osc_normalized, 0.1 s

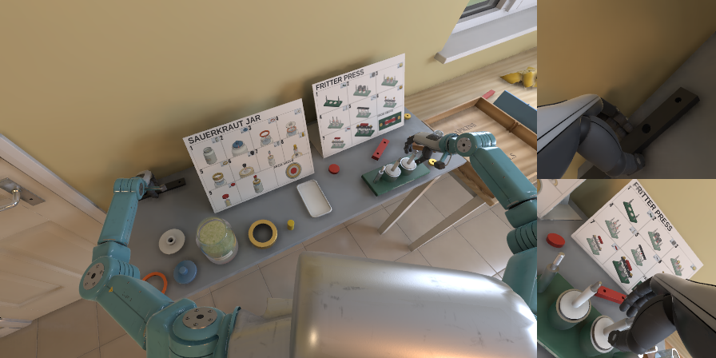R 668 -357 114, 10 -3 -99, 89 45 8, 34, tips 15 22 124, 21 71 126, 4 72 125. L 553 608 16, 4 2 -100, -91 -42 -4, 36, tips 14 -20 124, 21 -71 125, 4 -71 125. Base. Camera 81 110 846, 54 6 -84, 5 -100 -4

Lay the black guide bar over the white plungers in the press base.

[0.000, 0.000, 0.000, 0.000, 0.000, 0.000, 0.29, 0.000, 0.000, 0.000, 0.000, 0.000, 0.000, 0.000, 0.000, 0.000, 0.000, 0.000, 0.000, 0.000, 0.000, 0.000, 0.75, 0.000, -0.010, 0.001, 0.000, -0.011, 0.001, 0.000, 0.000, 0.000, 0.000, 0.000, 0.000]
